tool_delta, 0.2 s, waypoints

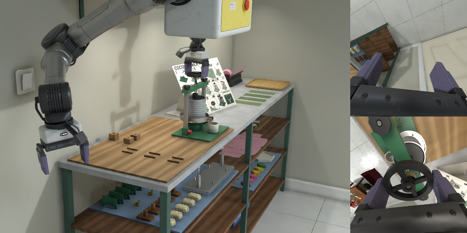R 102 380 2024, 0 100 0, -75 -1 67, 84. L -275 439 1078, 7 100 6, -86 9 -50, 94. Base. Camera 668, 0 28 96, 100 -2 0

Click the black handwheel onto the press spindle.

R499500499500500500510 L500500500 B500500500
